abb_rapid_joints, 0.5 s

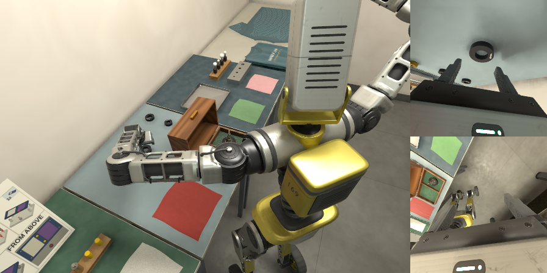R joints -9 137 37 90 -42 106 -153, 351 -305 468, 0 0 -100, 0 -100 0, 110. L joints 88 71 -113 84 -89 36 2, 527 439 52, 49 -10 -87, 20 98 0, 76. Torso joints 459. Base. Camera -318 402 910, 65 -21 -73, -37 -93 -6
T_ROB_R: MoveAbsJ [-9.4,136.8,37.0,89.9,-41.6,106.1,-152.9], vmax, fine, tool0;
T_ROB_R: g_MoveTo 110.0;
T_ROB_L: MoveAbsJ [88.0,70.9,-112.7,83.9,-89.2,35.5,2.2], vmax, fine, tool0;
T_ROB_L: g_MoveTo 75.5;
Set_torso [459.4];
Set_base [0.0,0.0,0.0];

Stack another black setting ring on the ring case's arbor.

T_ROB_L: MoveAbsJ [83.1,68.8,-113.0,80.5,-88.0,30.6,0.7], vmax, fine, tool0;
T_ROB_L: g_MoveTo 82.5;
Set_base [0.0,-0.1,0.0];
